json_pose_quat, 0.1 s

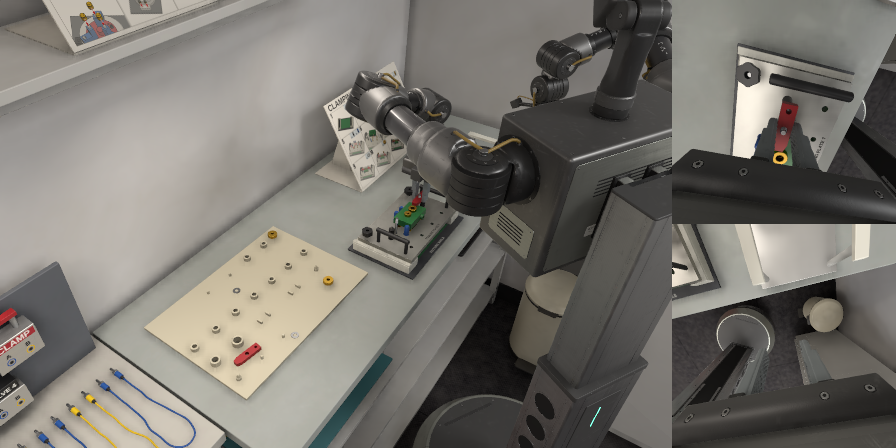R 428 -252 200, 0 0 -100, 50 -87 0, 44. L 509 63 100, 1 0 -100, -87 -49 0, 20. Base. Camera -552 832 1043, 70 -33 -63, -43 -90 0
{"right": {"position": [0.428, -0.252, 0.200], "rotation": [0.001, 0.966, 0.258, -0.001], "gripper": 0.044}, "left": {"position": [0.509, 0.063, 0.100], "rotation": [0.000, 0.864, -0.503, 0.003], "gripper": 0.020}, "base": [0.000, 0.000, 0.000]}

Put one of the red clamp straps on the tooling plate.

{"right": {"position": [0.427, -0.252, 0.200]}, "left": {"position": [0.509, 0.063, 0.099], "gripper": 0.000}}
